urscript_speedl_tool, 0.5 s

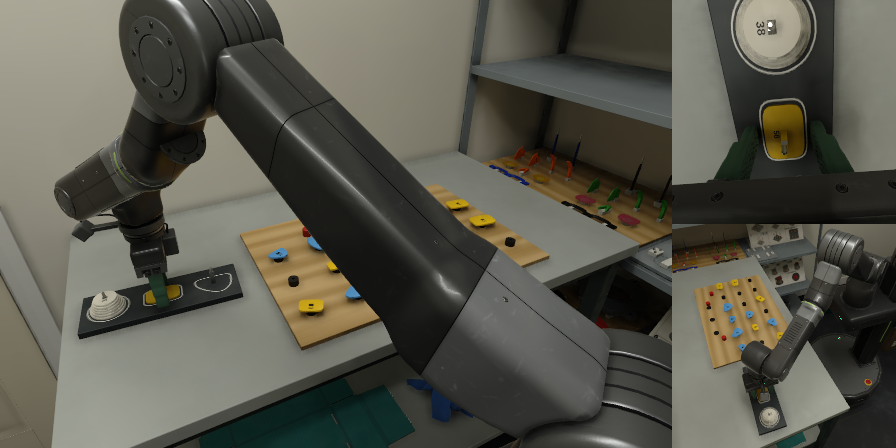R -322 495 595, 0 100 0, -36 0 93, 51. Base. Camera 519, -1 52 85, 100 2 0

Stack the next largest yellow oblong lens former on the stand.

speedl(in_tool([-0.048, -0.002, -0.098, 0.00, 0.00, 0.00]), a=5)
rq_move(125)
set_base([0.000, 0.000, 0.000])
